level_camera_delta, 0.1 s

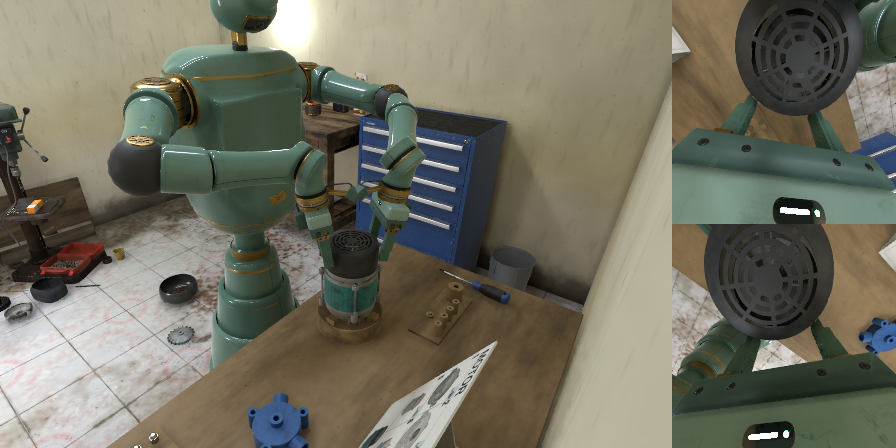R -18 464 741, 19 98 4, 20 0 -98, 71. L 102 462 766, -18 98 -4, -22 0 98, 72. Base. Camera 676, 1 47 88, 100 -1 0

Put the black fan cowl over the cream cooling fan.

R504503501501500498499 L493504498499501502499 B500500500
